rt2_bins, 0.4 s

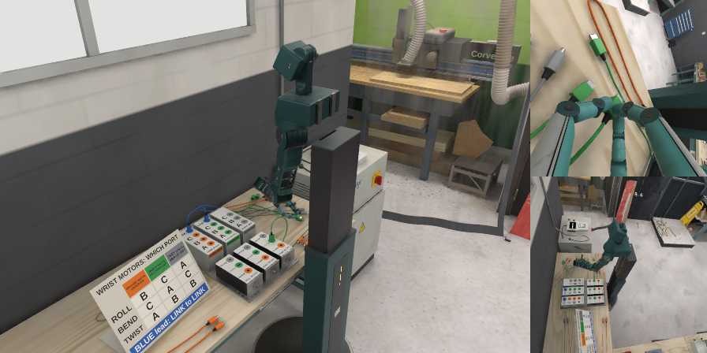R 237 -265 68, -81 -13 -58, -43 81 41, 10, tips 0 -19 151, -1 -1 149, -17 10 151. Base. Camera -758 1187 1252, 56 -68 -48, -78 -63 -2

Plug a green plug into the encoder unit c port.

0 128 128 128 128 128 128 255 128 129 127 129 128 128 128 127 128 114 128 128
